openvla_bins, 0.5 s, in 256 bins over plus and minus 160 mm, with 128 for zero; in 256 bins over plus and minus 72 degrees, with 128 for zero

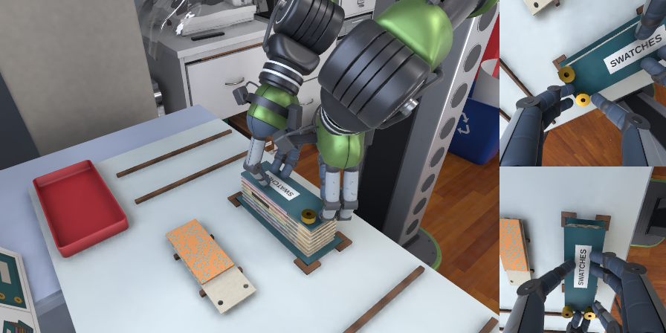R 38 10 571, 3 80 60, 69 -45 57, 20, tips 0 -19 145, 12 18 146, -12 18 146. L 117 51 512, 3 80 60, -3 -60 80, 25, tips 0 21 146, 12 -20 146, -12 -21 147. Base. Camera 446, -3 -80 -60

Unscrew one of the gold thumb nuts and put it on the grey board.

128 128 128 128 128 128 43 128 128 128 128 128 128 128 128 128 128 128 128 128 128 128 33 128 127 127 128 133 127 128 134 127 128 128 128
